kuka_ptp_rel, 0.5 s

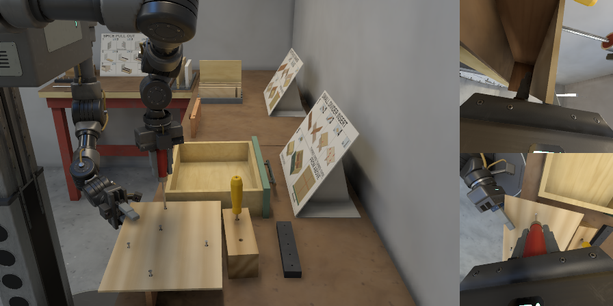R joints 92 9 -125 120 -58 -15 -103, 372 -116 1007, 0 -1 -100, 87 49 0, 27. L joints 0 -2 -80 62 36 22 -75, 301 -172 888, 68 -73 0, 0 0 100, 22. Torso joints 938. Base. Camera 560 -995 1469, -1 91 -42, 100 2 0

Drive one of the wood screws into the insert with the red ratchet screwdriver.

R: PTP_REL {A1 2.18, A2 -1.84, A3 -3.78, A4 0.21, A5 4.55, A6 0.08, A7 -49.10}
R: GRIP(0.0)
L: PTP_REL {A1 0.06, A2 0.10, A3 -0.08, A4 0.39, A5 0.00, A6 -0.33, A7 -0.09}
SET_torso({t1 -1.4})
